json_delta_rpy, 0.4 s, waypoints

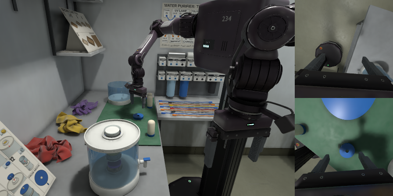R 258 -426 880, -1 1 -100, 37 -93 -1, 86. L 382 298 1048, 0 0 -100, 94 -33 0, 110. Base. Camera 726 469 1322, -48 -80 -36, -86 50 3

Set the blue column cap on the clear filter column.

{"right": {"position": {"x": -16.3, "y": -21.2, "z": -52.4}, "rotation": {"roll": -0.1, "pitch": -0.1, "yaw": 0.0}}, "left": {"position": {"x": 0.8, "y": 0.0, "z": -0.3}, "rotation": {"roll": 0.0, "pitch": 0.1, "yaw": 0.0}}, "base": {"forward": 0.1, "left": 0.0, "turn_left": 0.0}}
